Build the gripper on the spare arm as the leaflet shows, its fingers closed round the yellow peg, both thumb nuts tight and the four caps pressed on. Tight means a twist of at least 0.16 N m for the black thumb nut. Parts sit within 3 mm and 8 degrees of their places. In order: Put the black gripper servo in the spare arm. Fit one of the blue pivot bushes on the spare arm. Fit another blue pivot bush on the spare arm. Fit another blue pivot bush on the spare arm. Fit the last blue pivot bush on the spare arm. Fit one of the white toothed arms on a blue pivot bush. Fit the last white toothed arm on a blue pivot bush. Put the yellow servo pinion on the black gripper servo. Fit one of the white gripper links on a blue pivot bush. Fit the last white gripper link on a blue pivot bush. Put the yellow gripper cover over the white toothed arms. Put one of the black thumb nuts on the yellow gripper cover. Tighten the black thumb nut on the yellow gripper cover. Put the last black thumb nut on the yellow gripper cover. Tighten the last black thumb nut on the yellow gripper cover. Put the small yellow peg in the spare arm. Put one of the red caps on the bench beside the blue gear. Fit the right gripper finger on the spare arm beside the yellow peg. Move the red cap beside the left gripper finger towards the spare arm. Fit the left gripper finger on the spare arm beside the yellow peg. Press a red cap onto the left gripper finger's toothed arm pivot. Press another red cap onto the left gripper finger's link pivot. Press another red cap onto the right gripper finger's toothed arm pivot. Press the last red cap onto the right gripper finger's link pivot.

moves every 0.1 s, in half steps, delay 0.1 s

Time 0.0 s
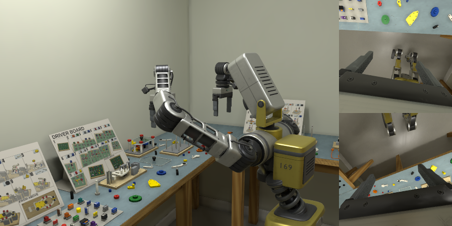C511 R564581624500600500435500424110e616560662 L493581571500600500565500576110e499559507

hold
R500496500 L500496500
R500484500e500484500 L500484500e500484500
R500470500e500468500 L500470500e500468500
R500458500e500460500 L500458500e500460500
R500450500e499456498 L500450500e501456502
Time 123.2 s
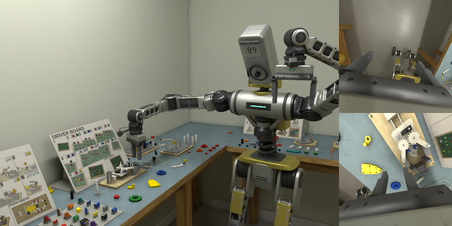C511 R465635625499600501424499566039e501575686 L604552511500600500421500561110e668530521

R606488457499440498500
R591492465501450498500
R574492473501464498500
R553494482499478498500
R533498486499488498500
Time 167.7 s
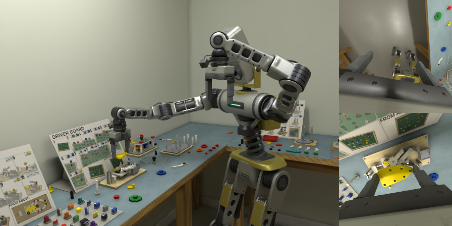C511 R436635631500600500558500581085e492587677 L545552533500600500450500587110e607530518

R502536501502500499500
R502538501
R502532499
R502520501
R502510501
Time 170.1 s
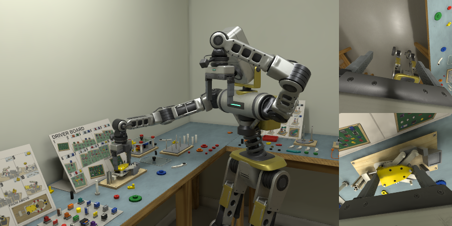C511 R437649631501600501558499582085e493593675 L545552533500600500450500587110e607530518

R502502501500500500508
hold
hold
hold
hold
R500482500
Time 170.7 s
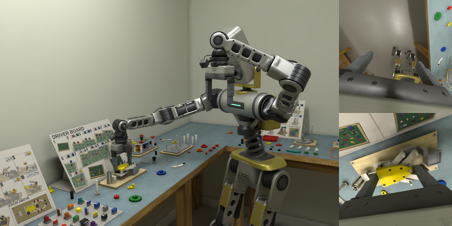C511 R438650631501600501558499582093e493593676 L545552533500600500450500587110e607530518

R501462502
R509448513
R517444528500500500460
R527462558500500500460
R537486583501504498460
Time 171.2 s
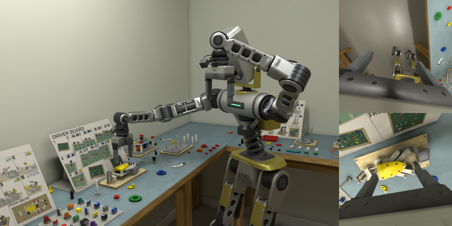C511 R441637638501600501558499582055e493590687 L545552533500600500450500587110e607530518

R536498601501522498484
R530498606500542500500
R519498601500558500500
R508500591500566500500
R495500584500568500500
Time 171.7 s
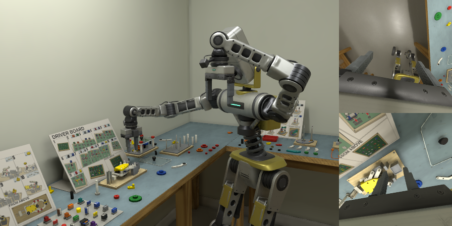C511 R448637663501600500582499557039e502590712 L545552533500600500450500587110e607530518

R488500580500570500500
R480504579500570500500
R472506577500566500500
R464502575500554500500
R459502572502540501500
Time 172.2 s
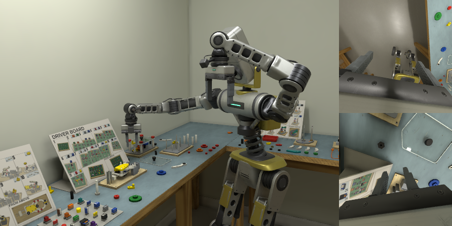C511 R442637685501600500600499495039e506587719 L545552533500600500450500587110e607530518

R465524559502522501500
R474548540
R485564523
R490566512
R495554505
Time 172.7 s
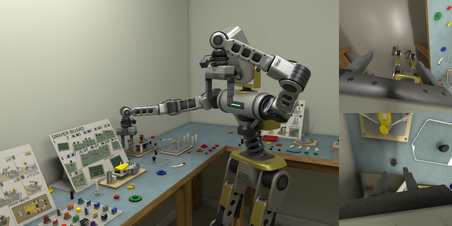C511 R435648697501600500598499481039e504591715 L545552533500600500450500587110e607530518

R498536501
R500516500
hold
R500500500
hold
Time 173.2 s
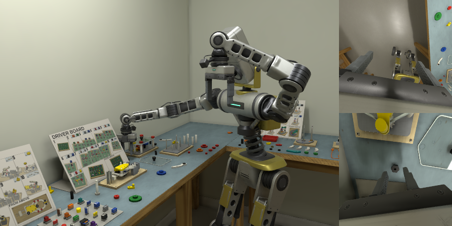C511 R434655698500600500598500482039e504592714 L545552533500600500450500587110e607530518

R500502500500498500500
R499510498500490500500
R499522496499482502500
R499532496498482501500
R501536496498490499500
R501530498500496500500
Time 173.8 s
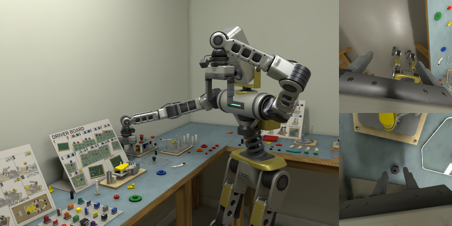C511 R434661697500600499600500493039e504595712 L545552533500600500450500587110e607530518

R500518500
R500508500
hold
hold
R501500498500500500461
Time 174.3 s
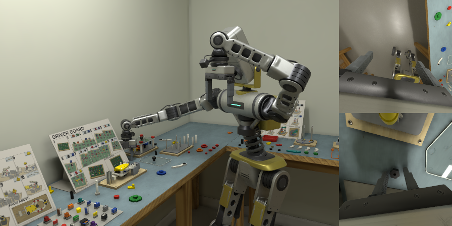C511 R434664697500600500600500494039e504595711 L545552533500600500450500587110e607530518

hold
R500500500
hold
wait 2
R498480499
R497456497
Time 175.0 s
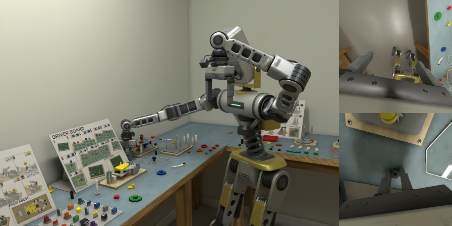C511 R434664697500600500600500494023e504595712 L545552533500600500450500587110e607530518

R497422497
R498394493
R501388488500496500500
R503400482501488498500
R502430480501464498500
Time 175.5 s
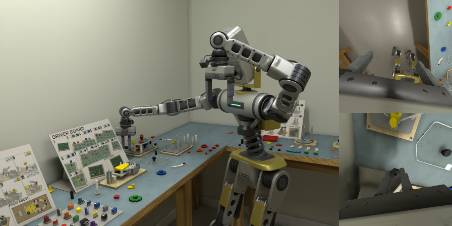C511 R434639694499600500600501496023e503586715 L545552533500600500450500587110e607530518

R500460477500440500500
R500478477500430500500
R502486478500428500500
R505492476500426500500
R505496476500426500500
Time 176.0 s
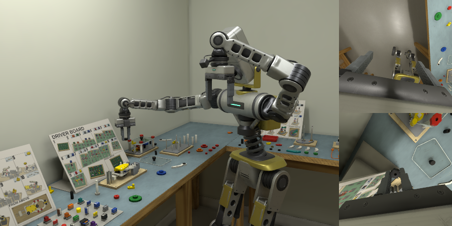C511 R435629688500600500585500553023e501584714 L545552533500600500450500587110e607530518

R502500478500428500500
R502500480500428500500
R502500480500428500500
R503500480500428500500
R503500480500426500500
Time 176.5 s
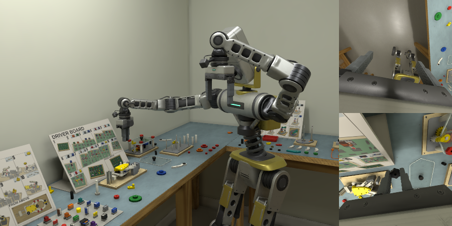C511 R435629682500600500531500595023e500584712 L545552533500600500450500587110e607530518

R503500480500426500500
R503500480500428500500
R503500480500428500500
R503498480500426500500
R503498482500426500500
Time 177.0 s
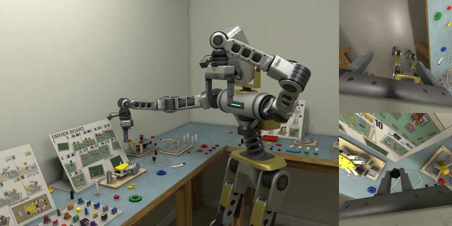C511 R436629676500600500455500589023e499583710 L545552533500600500450500587110e607530518

R503500482500428500500
R501500482500428500500
R501500482500428500500
R503500482500428500500
R503500482500426500500
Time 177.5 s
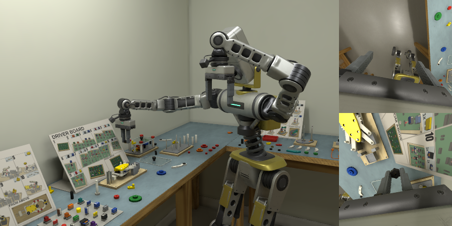C511 R437629672500600500411500545023e498583709 L545552533500600500450500587110e607530518

R503500480500426500500
R504500478500428500500
R502500478500428500500
R502500480500426500500
R503500482501426498500
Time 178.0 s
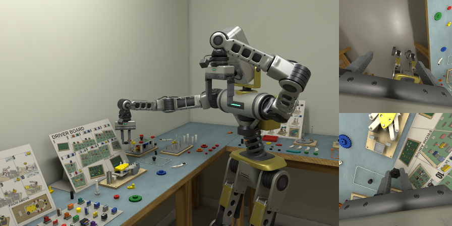C511 R438629665499600500405500469023e497583706 L545552533500600500450500587110e607530518

R503500480501428498500
R502500480500428500500
R502500480498426499500
R504500478498426499500
R503500476500428500500
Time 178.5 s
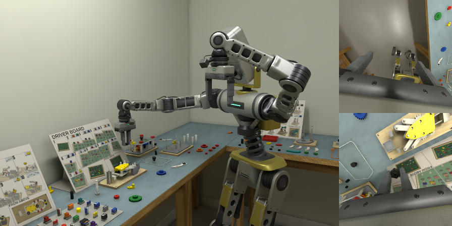C511 R439629660500600500447500415023e496582703 L545552533500600500450500587110e607530518

R503500474500428500500
R503500476500428500500
R503500476500426500500
R504500470500426500500
R506502462500434500500
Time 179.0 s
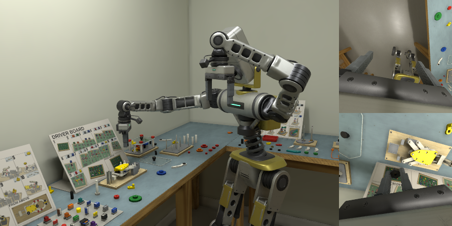C511 R440629653500600500508500400023e494582699 L545552533500600500450500587110e607530518

R507512444500460500500
R510528428500486500500
R508550442500496500500
R502564469
R499554489
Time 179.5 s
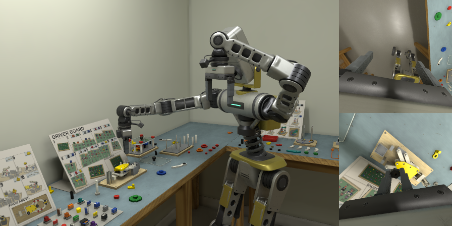C511 R442639638501600500534500406023e493586689 L545552533500600500450500587110e607530518

R501536498
R499518502
hold
hold
hold
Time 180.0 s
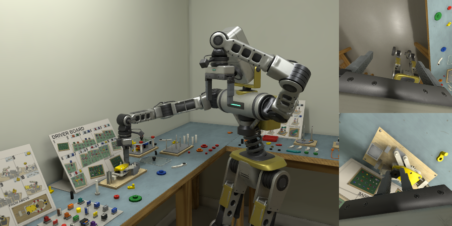C511 R441644638500600500534500406023e493588689 L545552533500600500450500587110e607530518

R502500501
R504504501
R502508501
R500508500
R500508500
R500506500
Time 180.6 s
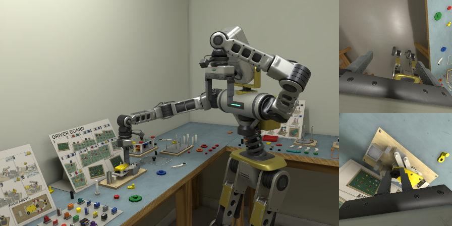C511 R442646639500600500533500406023e493588689 L545552533500600500450500587110e607530518

R501504498
hold
hold
R501502498500544500500
R501502498500586500500
R501502498500600500500
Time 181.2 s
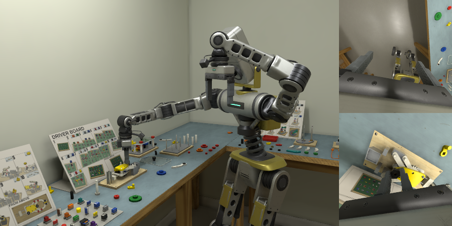C511 R442646639500600500502500400023e493589689 L545552533500600500450500587110e607530518

R501502498500602500500
R501502496500602500500
R501502496500602500500e504514495
R499502496500602500500
R499502496500602500500
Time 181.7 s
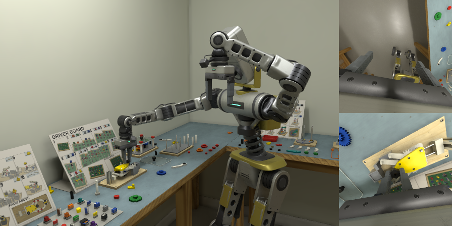C511 R442646639500600500418500442023e494591689 L545552533500600500450500587110e607530518

R499502496500602500500
R500502494499602502500
R498502493499602502500
R497502495499602502500
R497502495499604502500
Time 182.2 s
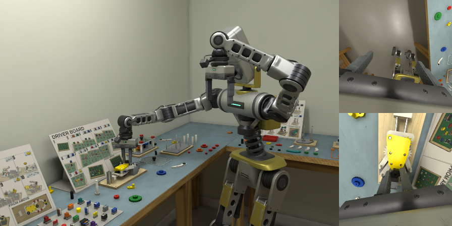C511 R442646639500600501410500544023e495593688 L546552533500600500450500587110e608530518

R495502495499604502500
R495502495499602502500
R495504495499602502500
R495504496499602502500
R495504496499602502500e504516493
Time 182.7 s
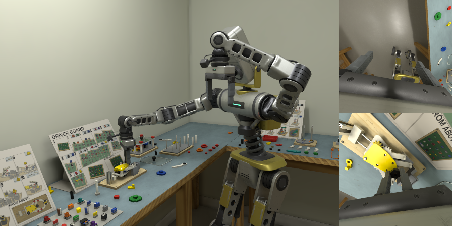C511 R443646639501600500486500599023e495595687 L546552533500600500450500587110e608530518

R494504498499602502500
R494504498501602502500
R494504498501604502500
R494504498499604502500
R494504500500602500500
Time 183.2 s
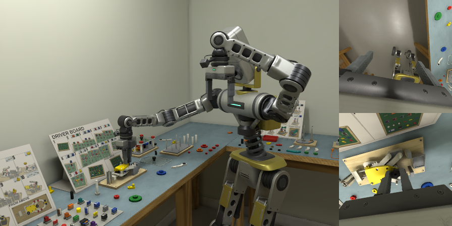C511 R443646638501600500568500573023e496599686 L546552533500600500450500587110e607530518

R494504500500602500500
R496504501501604502500
R496504501502604501500e508518488
R496504501500602500500
R496504501500596500515
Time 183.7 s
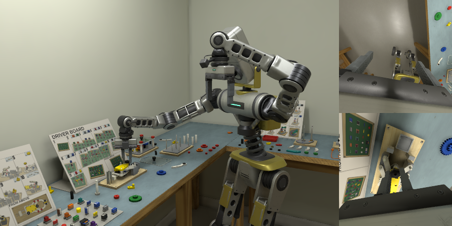C511 R442646638500600500599500485023e498602683 L545552533500600500450500587110e607530518

R498504501500560500510
hold
R499500502
hold
hold
R500500500500456500500
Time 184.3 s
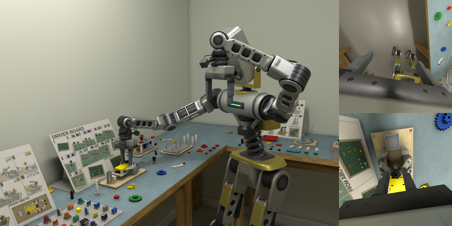C511 R442647639500600500592499460033e498603682 L545552533500600500450500587110e607530518

R500500500500412500500
R499500502500396500500
R500500500500396500500
R500500500499396502500
R501498498499394502500
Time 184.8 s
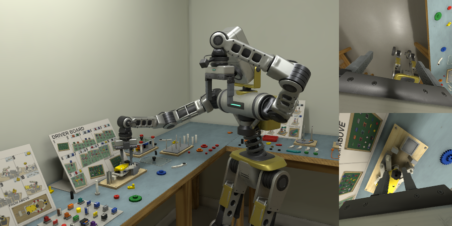C511 R442647639500600500591500541033e497600685 L545552533500600500450500587110e607530518

R501498498500394500500
R501500498500396500500
R500500500500396500500
R502500501500396500500
R500500500500396500500
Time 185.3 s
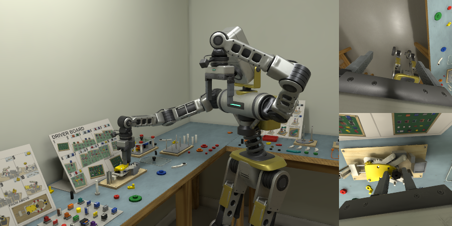C511 R442647638500600500514500599033e495596687 L545552533500600500450500587110e607530518

R500498500500394500500
R500500500500394500500
R501500498500396500500e501498502
R500500500500396500500
R500500500500396500500
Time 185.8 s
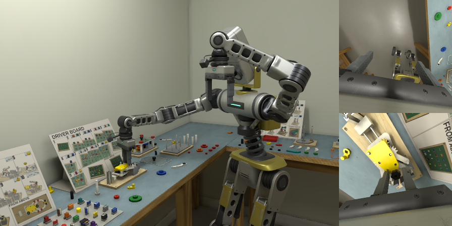C511 R442647638500600500424500565033e495594688 L545552533500600500450500587110e607530518

R500500500500396500500
R500500500500394500500
R500500500500394500500
R500500500500396500500
R500500500500396500500
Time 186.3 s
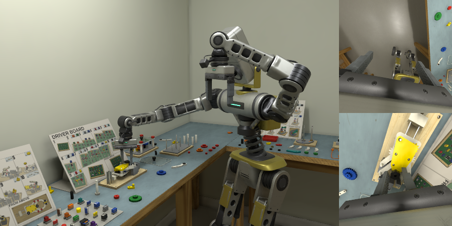C511 R442647638500600500408500461033e494592689 L545552533500600500450500587110e607530518

R500500500500396500500
R498500499500396500500
R500500500501396498500
R500500500501394498500
R500500500500402500500
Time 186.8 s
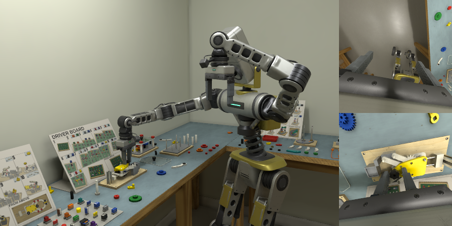C511 R442647638500600500474500403033e493589689 L545552533500600500450500587110e607530518

R500500500500440500500
R500500500500480500500
hold
R500500500500500500467
hold
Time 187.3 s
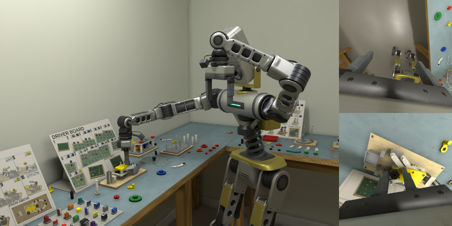C511 R442647638500600500511500401032e493589689 L545552533500600500450500587110e607530518

hold
hold
R501500498500508500500
R501500498500546500500
R501500498498586499500
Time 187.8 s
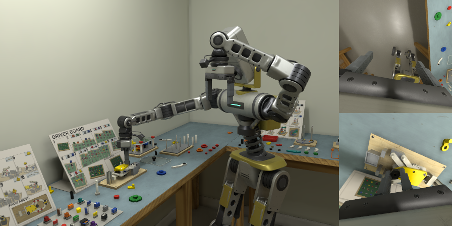C511 R442647639500600500487500401023e493589689 L545552533500600500450500587110e607530518

R499500498499604502500
R499500498500608500500e504514495
R499500498498608499500
R499500498499610502500
R499500498499610502500
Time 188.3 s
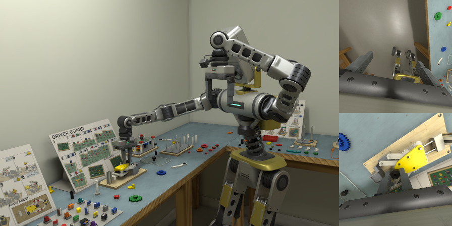C511 R442647639500600500413500451023e494592689 L545552533500600500450500587110e607530518

R499500498499608502500
R499500496499608502500
R499500496499608502500
R497500495499608502500
R497500495499608502500
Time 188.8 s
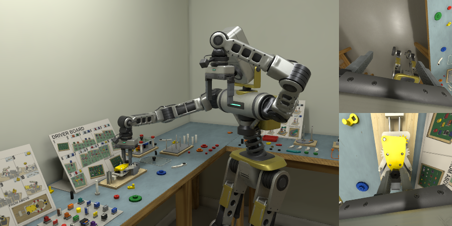C511 R442647639500600500413500549023e495594688 L545552533500600500450500587110e607530518

R497500495499608502500
R497500495499608502500
R497500495499608502500
R497500497499608502500
R497500497499610502500e505516491
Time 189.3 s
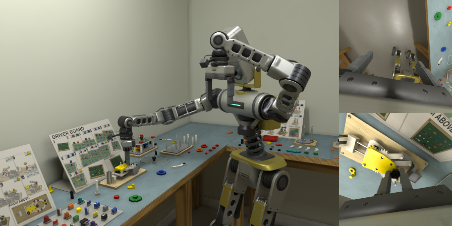C511 R443647639500600500508500600023e496596687 L545552533500600500450500587110e607530518

R497500497499610502500
R496500499500608500500
R496500499500608500500
R496500499502608501500
R496500499502608501500
